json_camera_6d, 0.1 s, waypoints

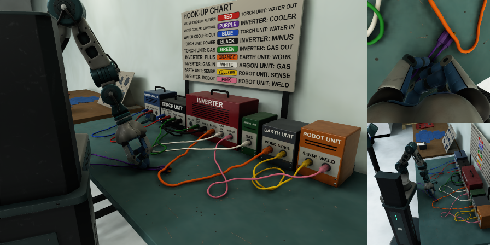R -139 144 836, 40 91 10, -39 27 -88, 0, tips 0 -10 158, -12 0 129, 0 8 157, 24 0 97. Base. Camera 391, -2 -96 -28
{"arm": {"position": [-0.139, 0.144, 0.836], "rotation": [0.830, -0.312, -0.463, -0.390, 0.268, -0.881], "gripper": 0.000, "thumb": [0.000, -0.010, 0.158], "index": [-0.012, 0.000, 0.129], "middle": [0.000, 0.008, 0.157], "ring": [0.024, 0.000, 0.097]}, "base": [0.000, 0.000, 0.000]}

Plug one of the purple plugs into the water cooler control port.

{"arm": {"position": [-0.161, 0.144, 0.846], "rotation": [0.825, -0.314, -0.471, -0.397, 0.271, -0.877], "gripper": 0.001, "thumb": [0.000, -0.010, 0.158], "index": [-0.013, 0.000, 0.127], "middle": [0.000, 0.010, 0.158], "ring": [0.024, 0.000, 0.099]}, "base": [0.000, 0.000, 0.000]}
